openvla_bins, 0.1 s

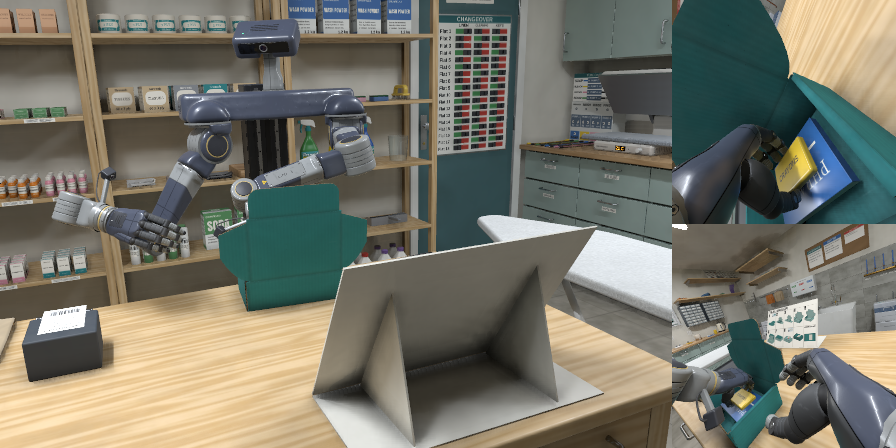R -363 24 1224, 80 39 46, 52 -7 -85, 50, tips 15 14 124, 21 79 126, 4 79 126, -12 80 122, -28 81 110. L -104 125 1308, 50 82 29, -28 -17 95, 48, tips 15 -17 124, 22 -81 125, 4 -78 125, -13 -73 121, -28 -75 109. Base. Camera 1347, -3 -97 -25

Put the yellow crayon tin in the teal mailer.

128 128 128 128 128 128 133 128 128 128 128 128 128 128 128 128 128 128 128 128 128 128 128 129 128 128 128 128 88 128 128 128 128 128 128 128 128 128 128 128 128 128 128 128 128 128 128
